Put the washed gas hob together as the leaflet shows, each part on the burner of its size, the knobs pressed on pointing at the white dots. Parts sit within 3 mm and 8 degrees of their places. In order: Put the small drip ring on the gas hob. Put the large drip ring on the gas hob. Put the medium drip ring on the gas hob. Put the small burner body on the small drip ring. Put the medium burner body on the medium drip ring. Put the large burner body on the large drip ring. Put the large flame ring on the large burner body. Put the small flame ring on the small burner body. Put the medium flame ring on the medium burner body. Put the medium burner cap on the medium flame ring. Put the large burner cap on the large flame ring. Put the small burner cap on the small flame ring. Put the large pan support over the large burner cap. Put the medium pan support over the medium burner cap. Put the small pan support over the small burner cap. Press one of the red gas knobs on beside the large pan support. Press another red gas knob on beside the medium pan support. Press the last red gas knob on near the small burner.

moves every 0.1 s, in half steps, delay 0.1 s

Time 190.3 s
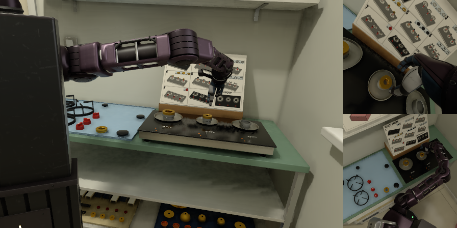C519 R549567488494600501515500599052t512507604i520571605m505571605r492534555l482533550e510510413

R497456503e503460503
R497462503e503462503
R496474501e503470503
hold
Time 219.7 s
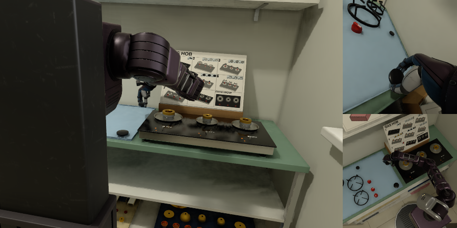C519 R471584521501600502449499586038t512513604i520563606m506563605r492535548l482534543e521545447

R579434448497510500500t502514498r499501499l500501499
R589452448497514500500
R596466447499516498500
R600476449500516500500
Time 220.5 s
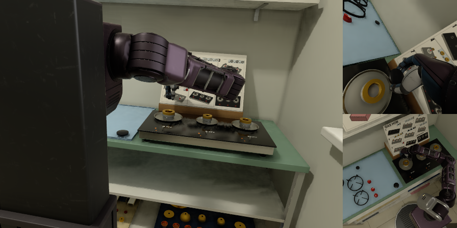C519 R507569503501600501467499594038t513513604i520563606m506563605r491535547l482535542e550537426

R608496461500520500500
R606496465500520500500
R608496468500520500500
R611500469499520498500e529474440
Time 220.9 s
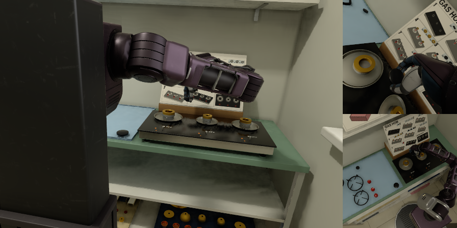C519 R528569496501600501479499598038t513513604i520563606m506563605r491535547l482535542e558534413

R614502469500520497500
R614504469500520497500
R611504469502520499500
R608506468502520499500
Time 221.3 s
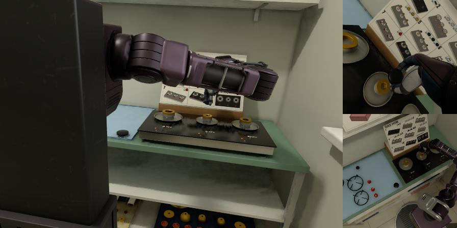C519 R550569491502600501492499600037t513513604i520563606m506562605r491535547l482535542e563529402

R608508468502520499500
R605512471500520497500
R598516474499518498500
R588518478502516499500
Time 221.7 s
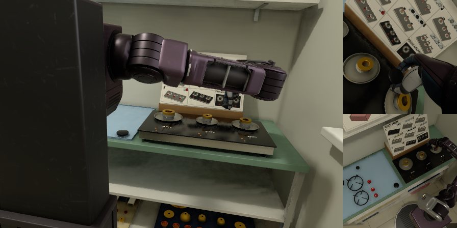C519 R571571485502600501505498600037t513513604i520563606m506562605r491535547l482535542e565527395

R574520481502512499500
R561522483500510497500
R550526488499508498500
R534526491
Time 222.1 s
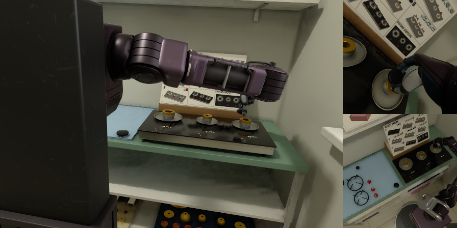C519 R586576482503600501513498599037t513513604i520563606m506562605r491535547l482535542e565528393

R521522494
R509514495502502499500
hold
R499502498
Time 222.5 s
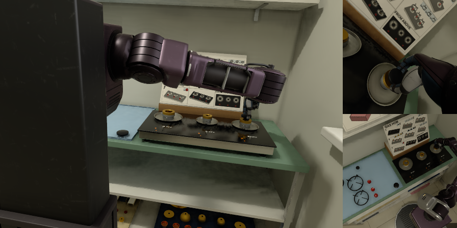C519 R590580481503600502515498599037t513513604i520563606m506562605r491535547l482535542e565529394

hold
hold
R497500500501500502500
R497502503501500504500m499495500r500501500
R498504501
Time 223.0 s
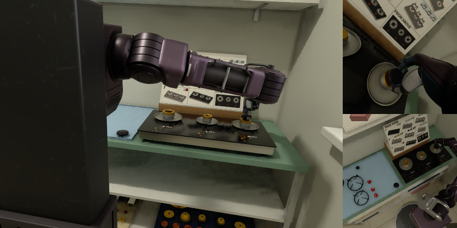C519 R590580481502600502515498599037t513513604i520563606m505562605r491535547l482535542e565530394

R498504501
R497504500
R497504500
R497506500
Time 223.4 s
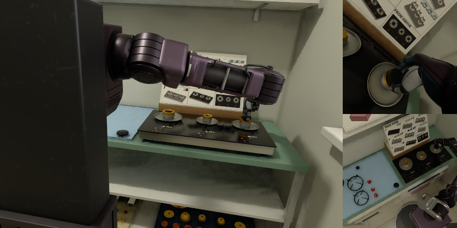C519 R590582481501600502515498599037t513513604i520563606m504562606r491536547l482535542e564530395

R497506500
hold
hold
R497506500t500507499i500496499m500498499
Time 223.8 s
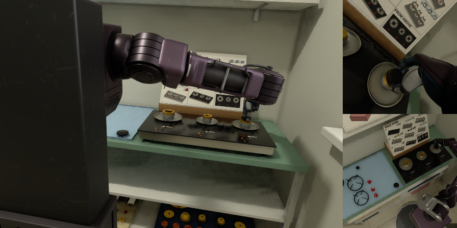C519 R590582481501600503515497599037t513513604i520563606m504562605r491536547l482535542e564531395

Rt500501500i500501500m500500501
Rt500498500i500502500m500502500
Rt500496500i500504500m500505501
Rt500492500i500510500m500513500r500500501l500499501
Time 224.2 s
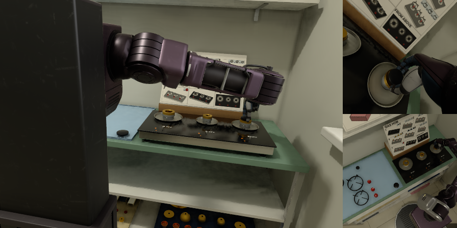C519 R590582481501600503515497599040t512510604i520565606m504562605r491536547l482535542e564531395

Rt500492500i500508500m501514501r500497503l500498504
Rt500497500m501510500r500499504l500499503
Rm501502500r500498504l501498503
R496496498t500502500m500498500r500501504l501499504
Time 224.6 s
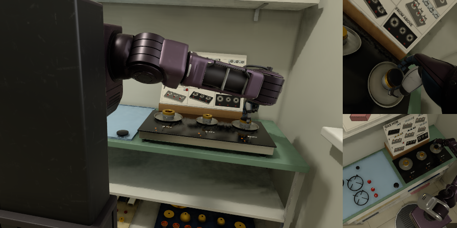C519 R590583481501600502515498599058t512504605i520573606m505575605r491534550l482534545e564531395

Rr500499504
R497494500r500500504
R497490500r500500502
R497484500r500500501l500500501
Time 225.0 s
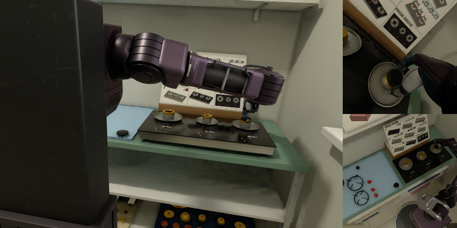C519 R590582481501600502515498599055t512505605i520573606m505573606r492534555l482532549e564531395

R499480498
R500480500
R498478501
R497482500
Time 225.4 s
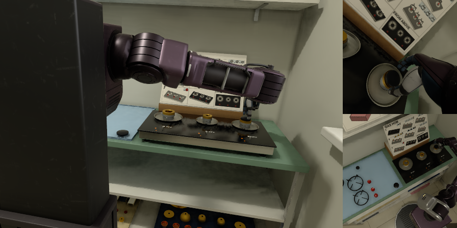C519 R590579481501600502515498599055t512505605i520573606m505573606r492534555l482532550e565530395

hold
hold
hold
R483494501500498500500
R466488499500494500500
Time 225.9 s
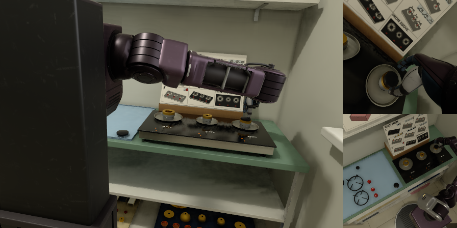C519 R590577481501600502515498599055t512505605i520573606m505573606r492534555l482532550e565529395

R442484498500488500500
R427482495500484500500
R406484499500478500500e505484483
R393484502500474500500m500501500
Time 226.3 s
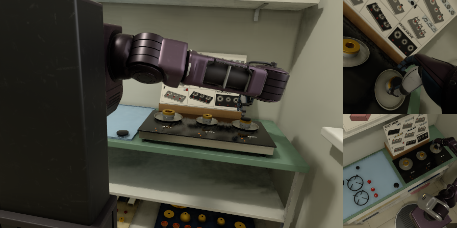C519 R581575481501600502509498600055t512505605i520573606m505573606r492534555l482532550e565527392

R383484505498468501500
R380484505497466500500t500499500
R379484503497464500500
R378486502500464500500i500501500
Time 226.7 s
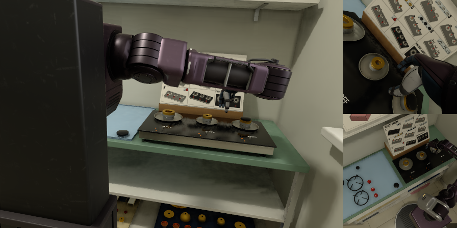C519 R560572481501600502490498599056t512505605i520573606m505574606r492534555l482532550e566526391

R378490499500464500500
R378496496498464501500
R377498495498462501500
R378498493498462501500m500501500
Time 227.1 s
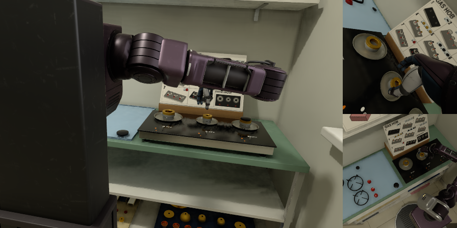C519 R537570481501600502467499594057t512505605i520574606m505574606r492534555l482532550e565528395

R377498492500460500500e487516544
R376500493500460500500t500499500i500501500
R377502492500460500500
R380506492498460501500
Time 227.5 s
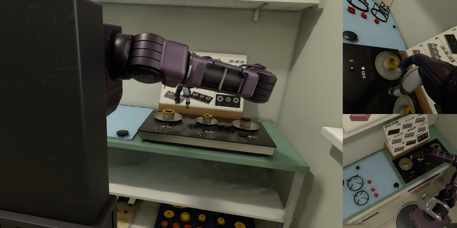C519 R514570479501600502443499582057t512504605i520574606m505575605r492534555l482532550e562532403

R384512491498460501500
R382516488501460502500
R383520487501460502500
R386524484500460500500m500501500
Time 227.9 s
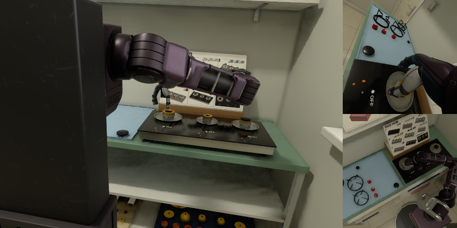C519 R492572477501600502424499565058t512504605i520575606m505575605r492534555l482532550e556538415

R389530477500460500500
R390538473500460500500t500499500i500501500
R396548471498462501500
R406556476500466500500
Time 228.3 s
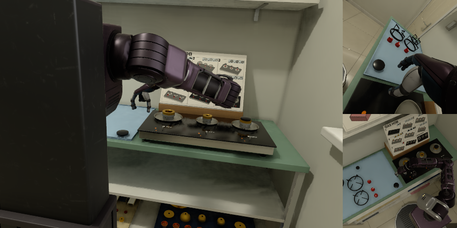C519 R471578473500600502410499543059t512504605i520575606m505575605r492534555l482532550e546544427

R429560483500476500500e455532524
R447564486501484502500m500501500
R470562491501492502500
R481556492t500499500i500501500
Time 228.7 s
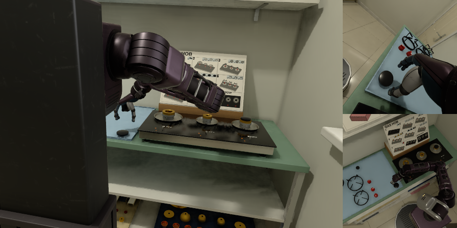C519 R456589469500600501403499526060t512503605i520576606m505576605r492534555l482532550e537551432

R492542496500498500500
R496530498
R497516500
hold
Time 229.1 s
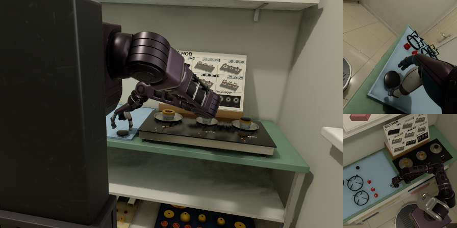C519 R454598468499600501403499523061t512503605i520576606m505576605r492534555l482532550e535556431

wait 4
R500500500
hold
hold
hold
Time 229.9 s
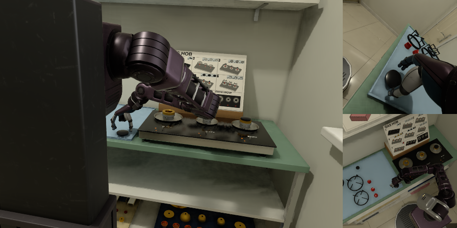C519 R454599469499600501403499524061t512502605i520576606m505576605r492534555l482532550e535556431

R499506498
R500512500
R500514500
R501514502
R500512500
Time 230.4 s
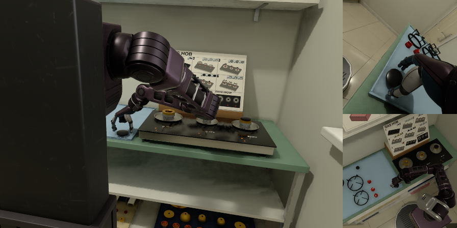C519 R455601469499600501403499524061t512502605i520576606m505576605r492534555l482532550e535557430

R500510500
hold
hold
hold
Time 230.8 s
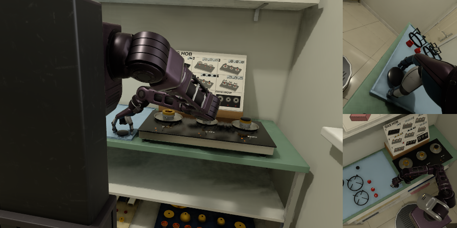C519 R455603469499600501403499524061t512502605i520576606m505576605r492534555l482532550e534557430

Rt500504500i500496500m500495500
hold
Rt500504500i500496500m500495500
Rt500504500i500496500m500495500
Rt500504500i500496500m500495500
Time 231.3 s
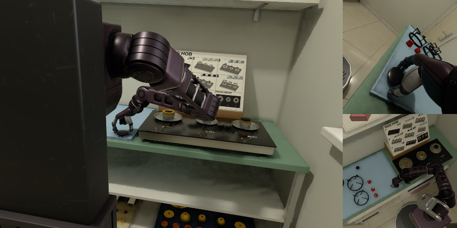C519 R455603469499600501403499524054t512506605i520573606m505572605r492534555l482532550e534557430

Rt500504500i500496500m500495500
Rt500499500i500495500m500499500
Rt500501500i500500499m500499500
Rt501507500i500498500m500497499r500500499l500501499
Rt501514499i499497500m500494499r500500497l500500498
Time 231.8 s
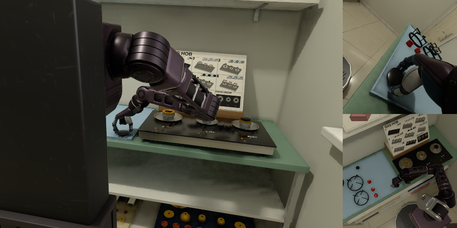C519 R455603469499600501403499524049t512507605i520569605m505568606r492534555l482532550e534557430

Rt501515498i499494500m500493498l501500498
Rl501500498
Rt500514498i499492499m500491498r500500498l501500498
Rr500500498l500500498
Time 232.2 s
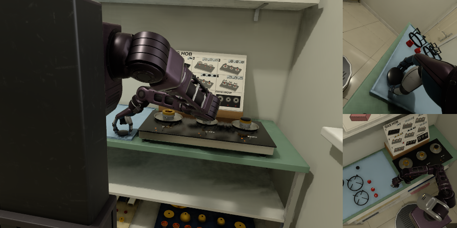C519 R455603469499600501403499524046t513510604i520569605m505568605r492534552l483533547e534557430

Rr500500498l500500498
hold
Rr500500498l500500498
R497498500
R497488500
R499474498r500501498l500501499
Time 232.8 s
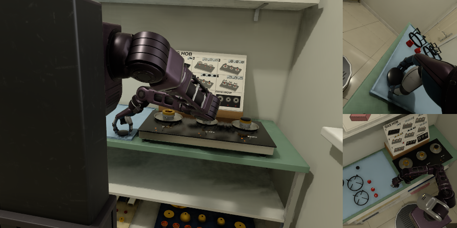C519 R455603469499600501403499524046t512509604i520568605m505567605r492534549l482533544e534557430

R499456498
R502442499
R508426504502502499500
R518418509502506499500
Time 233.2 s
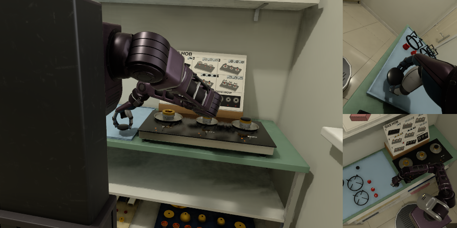C519 R455594469499600502403499524046t512509604i520568605m505567605r492535548l482534543e535555431

R532416518500514500500
R547424526500520500500
R563436533500528500500
R574450537499532498500
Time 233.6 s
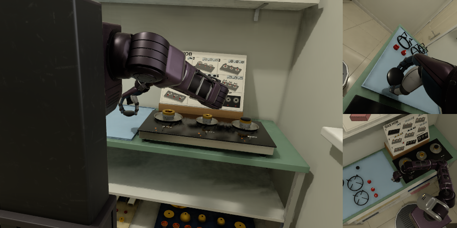C519 R463579473500600502406499533046t512509604i520568605m505567605r492535548l482534543e540547432

R580464538499536498500
R583472538500538500500
R584484540500538500500
R585492541500538500500
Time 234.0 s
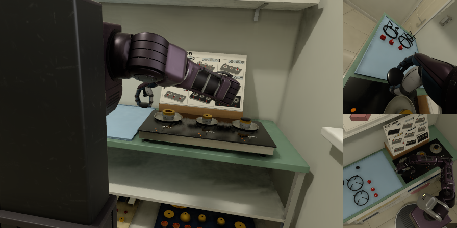C519 R478573481500600502416499555046t512509604i520568605m505567605r492535548l482534543e547541427

R577502538500536500500
R572506534502534499500
R564514531502530499500
R557518529502524499500
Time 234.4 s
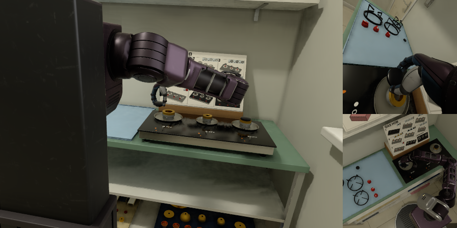C519 R493573489500600502431499573046t512509604i520568605m505567605r492535548l482534543e552539422

R546522525500518500500
R535524518500512500500e506500492
R522522511502508499500
R511518507
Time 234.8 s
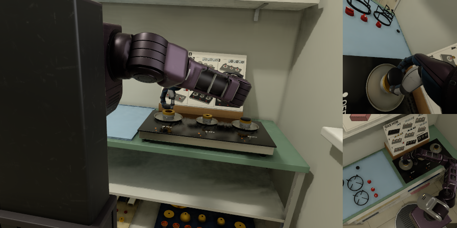C519 R502578493500600501440499580046t512509604i520568605m505567605r492535548l482534543e553540419

hold
R499504498
hold
hold
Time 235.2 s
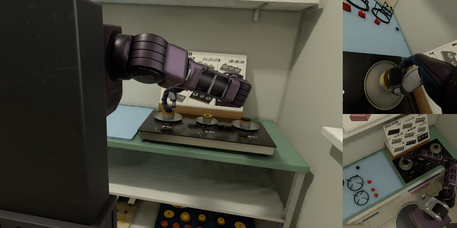C519 R503580494501600502441499580046t512509604i520568605m505567605r492535548l482534543e553540419

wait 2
R497500500498500501500
R498502501497500503500
R498502501
R498502501498500501500
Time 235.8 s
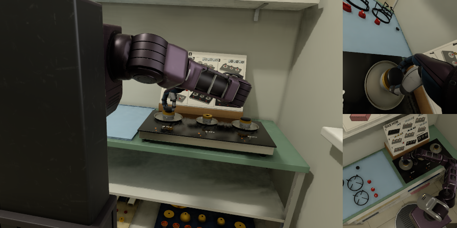C519 R503580494500600501441499580046t512509604i520568605m505567605r492535548l482534543e553541419

R497502500
R496504498
R496506498
R496506498
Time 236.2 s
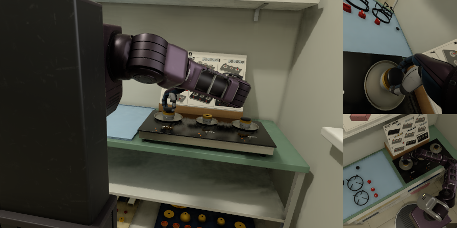C519 R503581494499600500441499580046t512509604i520568605m505567605r492535548l482534543e553541419

hold
hold
Rt499511499i500495500m500494499r500501499l500501500
Rt500504500i500498500m500498500r500501500
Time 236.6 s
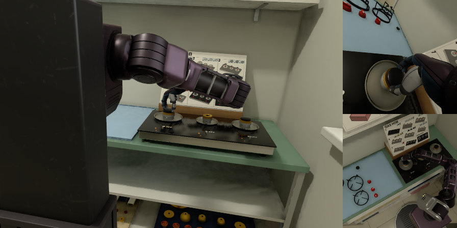C519 R503582494499600501441499580046t512509604i520568605m505567605r492535548l482534543e553541419

Rt500499500i500501500m500501500r500499500l500499500
Rt500497500i500503500m500503500r500499500l500499500
Rt500496500i500506500m500506500
Rt501494500i500507500m500509500r500500503l500500502
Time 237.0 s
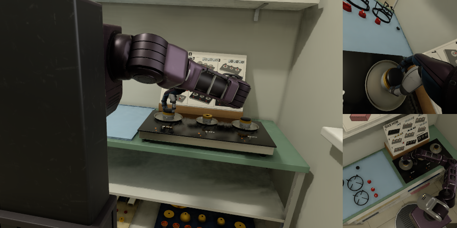C519 R503582494499600501441499580049t512507604i520570605m505569605r492534548l482533543e553541419

Rt501496500m500506500
Ri500502500r500501505l501499505
Rr500500504
Rr500500504
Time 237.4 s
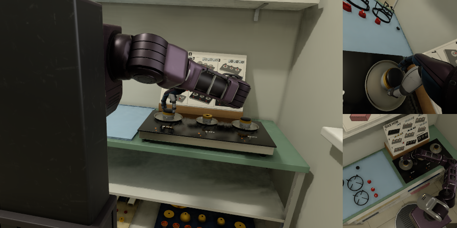C519 R503582494499600500441499580061t513502604i520576605m505576605r492534551l482533546e553541419

R497496500r500499503l500500502
R497492500t500501500
R497488500
R499484498
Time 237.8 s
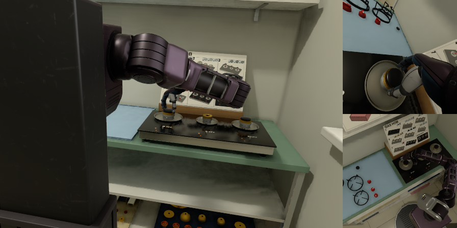C519 R503581494499600501441499580061t513502604i520576605m505576605r492534555l482532549e553541419

R497480497
R497478497
R496478498
R497486500
